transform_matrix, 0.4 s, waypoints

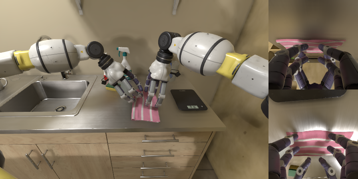R 791 169 949, -7 18 -98, -94 -33 0, 119, tips 30 -72 234, 29 72 235, -29 73 235, -29 -73 235. L 752 256 973, 19 -62 -76, 95 30 0, 38, tips 29 32 235, 29 -32 235, -29 -32 235, -29 32 235. Camera 155 33 1408, 78 31 -54, 37 -93 0
right matrix: 0.323 -0.944 -0.066 0.791 -0.927 -0.330 0.181 0.169 -0.192 0.003 -0.981 0.949; gripper: 0.119; thumb: 0.030 -0.072 0.234; index: 0.029 0.072 0.235; middle: -0.029 0.073 0.235; ring: -0.029 -0.073 0.235
left matrix: -0.232 0.954 0.193 0.752 0.725 0.301 -0.619 0.256 -0.648 -0.004 -0.761 0.973; gripper: 0.038; thumb: 0.029 0.032 0.235; index: 0.029 -0.032 0.235; middle: -0.029 -0.032 0.235; ring: -0.029 0.032 0.235

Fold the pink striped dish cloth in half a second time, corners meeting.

right matrix: 0.317 -0.946 -0.064 0.791 -0.928 -0.324 0.182 0.169 -0.193 0.002 -0.981 0.938; gripper: 0.120; thumb: 0.029 -0.073 0.234; index: 0.029 0.073 0.235; ring: -0.029 -0.072 0.235
left matrix: -0.232 0.954 0.192 0.752 0.725 0.301 -0.619 0.256 -0.649 -0.004 -0.761 0.972
